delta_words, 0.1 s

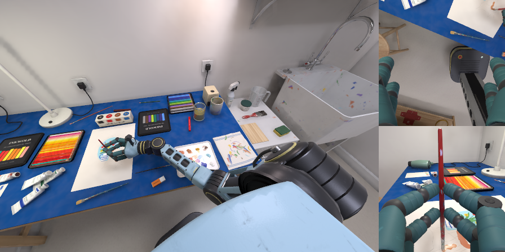R -357 497 292, -100 0 -7, -7 0 100, 3, tips 19 -10 131, 19 9 131, -19 10 131, -19 -10 131. L -502 210 78, 0 100 0, 83 0 56, 112, tips 19 66 131, 19 -66 131, -19 -66 131, -19 66 131. Base. Head -34 49. Camera 613, 0 75 66, 100 0 0

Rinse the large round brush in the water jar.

R up 2 near 1 close 3t500502499i500495498m500495498r500504498 L right 0 tipaway 0
